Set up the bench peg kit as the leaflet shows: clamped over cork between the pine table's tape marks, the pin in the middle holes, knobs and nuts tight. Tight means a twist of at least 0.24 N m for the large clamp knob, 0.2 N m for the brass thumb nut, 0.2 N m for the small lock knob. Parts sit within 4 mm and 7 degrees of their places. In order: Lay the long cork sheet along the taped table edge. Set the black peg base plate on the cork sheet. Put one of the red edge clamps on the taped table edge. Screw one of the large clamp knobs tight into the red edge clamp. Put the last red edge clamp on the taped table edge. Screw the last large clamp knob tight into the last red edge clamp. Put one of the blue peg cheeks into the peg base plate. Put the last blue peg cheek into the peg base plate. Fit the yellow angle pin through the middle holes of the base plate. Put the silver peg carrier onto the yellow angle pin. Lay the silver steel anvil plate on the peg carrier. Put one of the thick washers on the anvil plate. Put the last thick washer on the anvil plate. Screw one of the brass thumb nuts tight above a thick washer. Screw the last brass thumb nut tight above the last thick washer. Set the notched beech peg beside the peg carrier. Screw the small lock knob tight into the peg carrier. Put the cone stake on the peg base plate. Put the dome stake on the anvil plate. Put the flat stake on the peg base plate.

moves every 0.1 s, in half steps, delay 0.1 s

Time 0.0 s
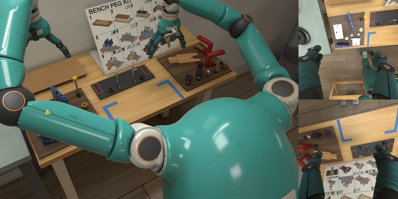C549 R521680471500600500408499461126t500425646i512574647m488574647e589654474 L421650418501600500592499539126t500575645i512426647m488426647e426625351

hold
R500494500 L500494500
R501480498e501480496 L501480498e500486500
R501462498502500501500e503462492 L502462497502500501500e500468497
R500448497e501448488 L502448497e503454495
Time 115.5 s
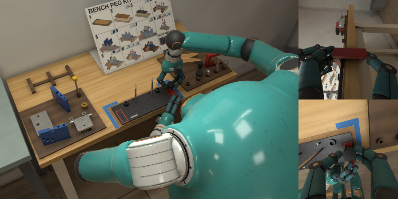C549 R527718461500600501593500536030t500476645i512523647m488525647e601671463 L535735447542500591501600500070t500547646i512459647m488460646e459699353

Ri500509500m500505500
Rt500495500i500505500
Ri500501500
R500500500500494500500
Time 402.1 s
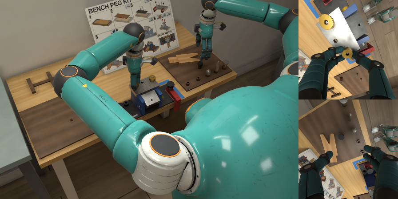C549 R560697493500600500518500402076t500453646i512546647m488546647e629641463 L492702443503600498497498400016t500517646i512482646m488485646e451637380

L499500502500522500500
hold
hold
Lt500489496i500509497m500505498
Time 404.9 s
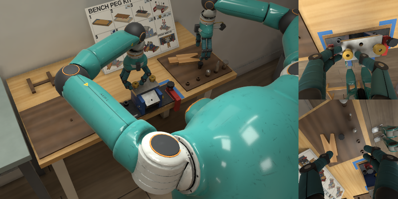C549 R560697493500600500518500402076t500453646i512546647m488546647e629641463 L492702444503600498594498534030t500524645i512477646m488477647e452636381

L499502502499390502500
L499500502499390502500
L497500500500390503500
L497500500500392503500
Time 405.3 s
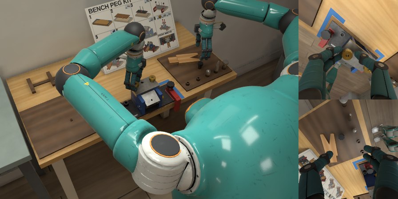C549 R560697493500600500518500402076t500453646i512546647m488546647e629641463 L492702444503600498529501596030t500524645i512477646m488477647e452636382

L497500500500392500500
L498500499500390500500
L498500499499390502500e500492500
L498500499499390502500
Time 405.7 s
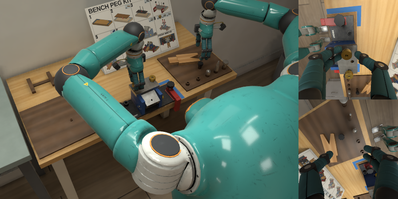C549 R560697493500600500518500402076t500453646i512546647m488546647e629641463 L491702444503600498450503586030t500524645i512477646m488477647e452636381

L498500499499390502500
L500500497499390502500
L498500499499390502500
L500500500500390500500t500497500i500504500m500505499
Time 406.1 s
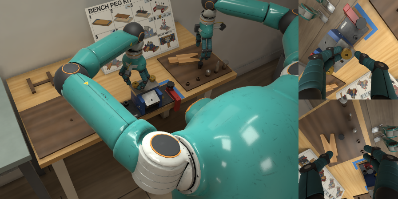C549 R560697493500600500518500402076t500453646i512546647m488546647e629641463 L491702444503600498402503521030t500524645i512477646m488477647e452635381

L501500498500390500500t500496500i500505500
L501500498499398502500m500505500
L500500500499438502500t500496500i500505500m500504500
Lt500496500i500499500m500504500
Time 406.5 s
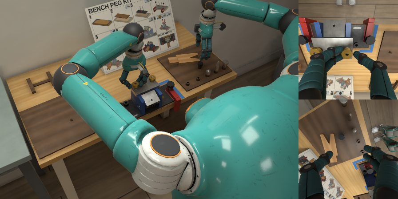C549 R560697493500600500518500402076t500453646i512546647m488546647e629641463 L491702443503600498417501444023t500521645i512480647m488481646e452635381

L498500499500496500500t500496500i500499500m500505500
L498500499500506500500t500501500m500505500
L499500502500546500500t500499499i500504499m500502499
L499500502501588498500t500494498i500508498m500505498
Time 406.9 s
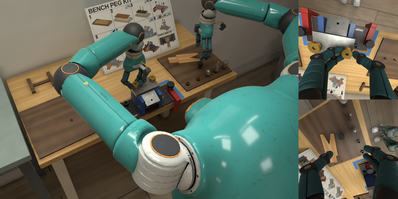C549 R560697493500600500518500402076t500453646i512546647m488546647e629641463 L491702443503600498422501438020t500518645i512479647m488484647e452635381

L500500500501606498500t500490497i500510497m500507497
L500500500501610498500t500489497i500511497m500507497
L500500500500610500500t500490496i500512496m500509496
L501500498500610500500t500490496
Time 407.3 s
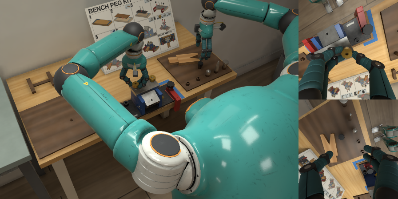C549 R560697493500600500518500402076t500453646i512546647m488546647e629641463 L491702444503600499400503495016t500516644i512480647m488485646e452635381

L500500497500610500500i500512496
L498500499500610500500
L497500498500610500500
L497498498501608498500
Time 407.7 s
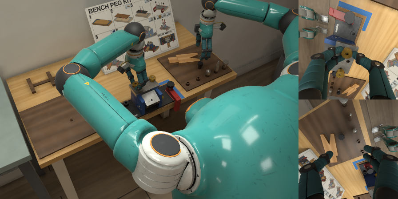C549 R560697493500600500518500402076t500453646i512546647m488546647e629641463 L492702444503600498429503570015t500516645i512481647m488486646e452636382

L495498497501608498500
L494500498500610500500
L494500498500610500500
L493498500501610498500
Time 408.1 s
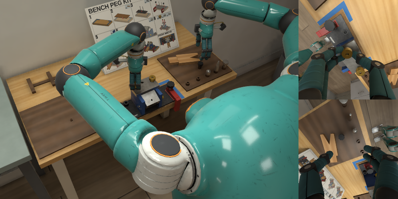C549 R560697493500600500518500402076t500453646i512546647m488546647e629641463 L493702444503600498514501599015t500516645i512481647m488486646e452636382

L493498500501610498500
L493498500503610500500
L493498503503608500500
L493498503501608498500
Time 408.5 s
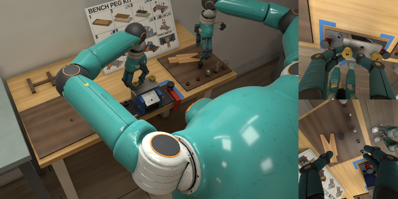C549 R560697493500600500518500402076t500453646i512546647m488546647e629641463 L493702443503600498583498556015t500516645i512482646m488486646e452637381

L493498503501608498500t500488495i500510497
L495498504503610500500
L495498504503612500500
L495498504501610498500
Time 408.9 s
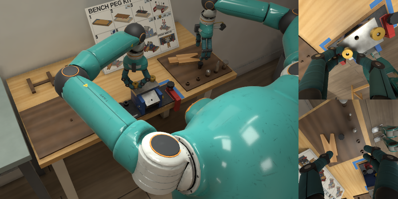C549 R560697493500600500518500402076t500453646i512546647m488546647e629641463 L493702443503600498598497478015t500517645i512482646m488486645e452637381

L497498505501608498500m500506498
L498498503503610500500
L498498503503610500500
L499498504501610498500
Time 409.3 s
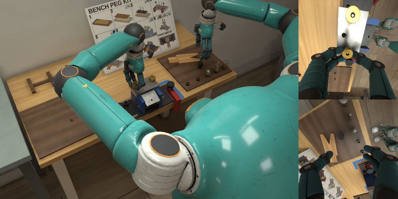C549 R560697493500600500518500402076t500453646i512546647m488546647e629641463 L492702443503600498559497419015t500517645i512482646m488487645e451637380

L499498504501610498500
L500498503501602498500
L500498503500564500500
L502498501500524500500t500490496i500509497m500505499
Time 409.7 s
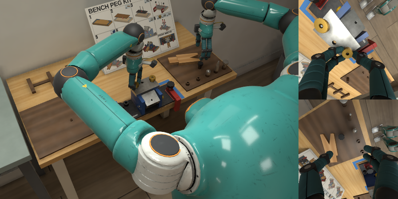C549 R560697493500600500518500402076t500453646i512546647m488546647e629641463 L491702443503600498472499404015t500517645i512482647m488487646e451637380

Lt500492497i500507498m500503499
Lt500490496i500508497m500504498
Lt500492497i500507498m500504499
Lt500497499i500502499m500501499
L500500500t500501500i500499500m500499500
Lt500502500i500498500m500498500
Lt500503500i500497500m500497500
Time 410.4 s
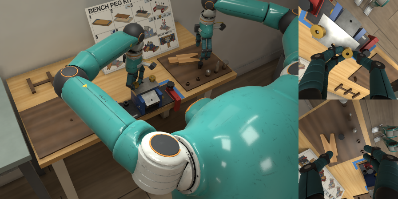C549 R560697493500600500518500402076t500453646i512546647m488546647e629641463 L491702443503600498462500407018t500518645i512480647m488486646e451637380

Lt500504500i500496500m500495500
Lt500505500i500496500m500492500
Li500499499
Li500500499
L500500500i500501500
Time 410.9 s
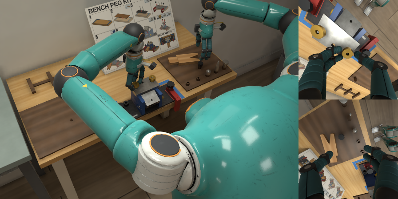C549 R560697493500600500518500402076t500453646i512546647m488546647e629641463 L491702443503600498462500407029t500523645i512476647m488478646e451637380

L500500500500492500500
L501500498500454500500
L503500500499414502500e499492502
L502500501499396502500
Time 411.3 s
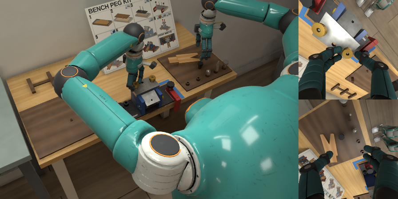C549 R560697493500600500518500402076t500453646i512546647m488546647e629641463 L491702443503600498476499403030t500524645i512477647m488476646e451637380

L502500501499390502500
L502498501500390500500
L503500500500390500500
L503500500499390502500
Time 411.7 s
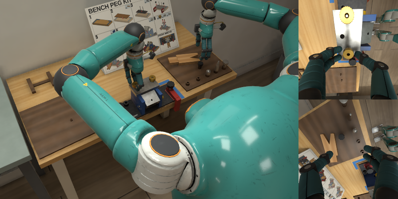C549 R560697493500600500518500402076t500453646i512546647m488546647e629641464 L492702443503600498545497411030t500524645i512477647m488476646e451636381

L502500501499392502500
L500500503500392503500
L499500502500390503500
L502500501499392502500
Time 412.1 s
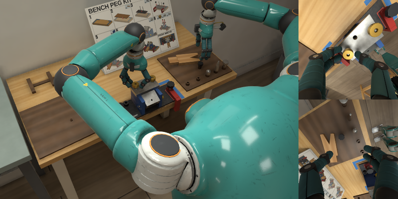C549 R560697493500600500518500402076t500453646i512546647m488546647e629641464 L492702443503600498596497472030t500524645i512477647m488476646e452636381

L500500503500390500500
L499500502500390500500
L499500502499390502500e503492500
L499500502499390502500
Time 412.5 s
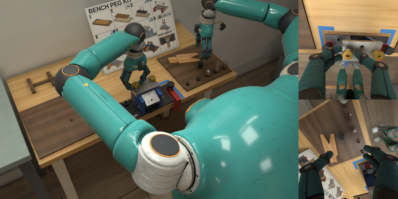C549 R560697493500600500518500402076t500453646i512546647m488546647e629641464 L492702444503600499580498561030t500524645i512477647m488476646e452637381

L499498502499390502500
L497504500499390502500
L497500500499390502500
L497500500499390502500
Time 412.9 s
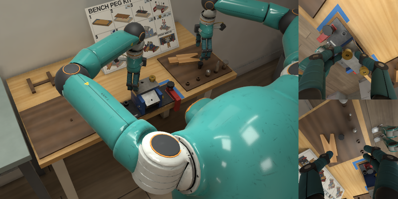C549 R560698493500600500518500402076t500453646i512546647m488546647e629641463 L492703444503600498509502600030t500524645i512477647m488476646e452636381

L498500499499390502500
L498500499500392503500
L498500499500392503500
L498500499500390500500
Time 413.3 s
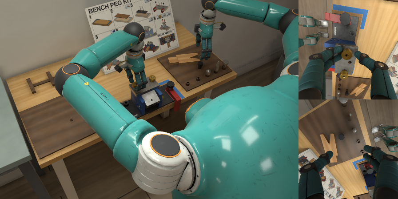C549 R560697493500600500518500402076t500453646i512546647m488546647e629641463 L491703444503600498433503574030t500524645i512477647m488476646e452636381

L498500499500390500500
L498500499499392502500e500492500
L500500497499392502500t500497500i500504500m500503500
L501498498499390502500t500496500i500505500m500504500
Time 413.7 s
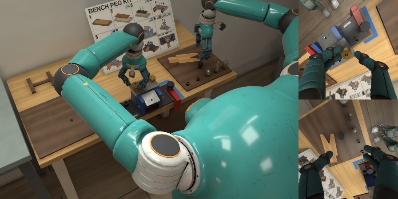C549 R560697493500600500518500402076t500453646i512546647m488546647e629641463 L491703444503600499401503511030t500524645i512477647m488476646e452635381

L501500498500398500500i500505500
L500500500500436500500t500496501i500499500m500504501
Lt500496501i500498500m500504501
Lt500496500m500504500
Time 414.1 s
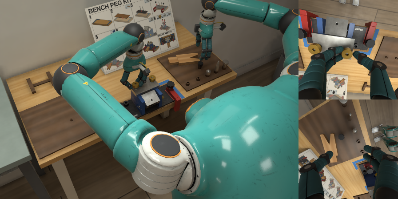C549 R560697493500600500518500402076t500453646i512546647m488546647e629641463 L491703443503600498422501438023t500520645i512480647m488480646e451635381

L500500500500506500500t500494500m500506500
L500500500500544500500t500499500m500503500
L499500502501588498500t500496498i500504499m500504499
L502500501501606498500t500493496i500507498m500506497
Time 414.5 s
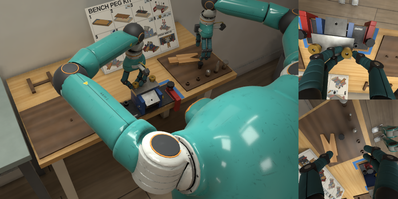C549 R560697493500600500518500402076t500453646i512546647m488546647e629641463 L491703443503600498419501441019t500517646i512478647m488483647e451635381

L502500501500608500500t500491496i500508498m500507497
L502500501500610500500t500490497i500508498m500508497
L500498500500612500500t500489496i500508498m500509497
L500498497500610500500t500488495i500509497m500510496
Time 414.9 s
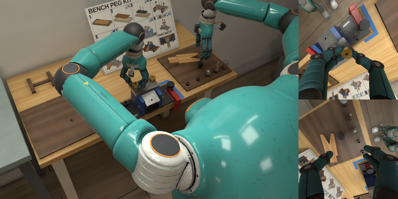C549 R560697493500600500518500402076t500453646i512546647m488546647e629641463 L491703444503600499404503527017t500516645i512480647m488484647e452635381

L500500497500610500500t500487495i500510497m500511496
L500500497500610500500
L497498498501610498500
L497498498501610498500
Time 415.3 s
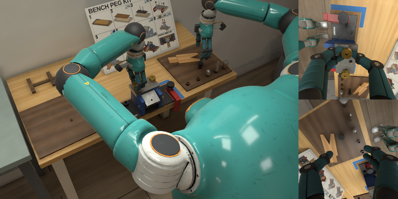C549 R560697493500600500518500402076t500453646i512546647m488546647e629641463 L492703444503600499446503584016t500515645i512480646m488484647e452636382

L497498498500610500500
L495498497500610500500
L494498498500608500500
L494498498500608500500
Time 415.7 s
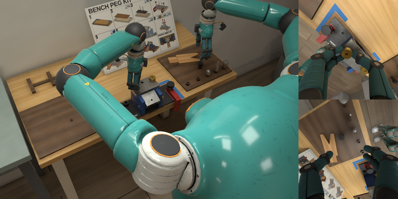C549 R560697493500600500518500402076t500453646i512546647m488546647e629641463 L493703444503600498535501594016t500516645i512481646m488484647e452636382

L493498500503610500500
L493498500503610500500
L492498501501608498500
L493498503500610500500
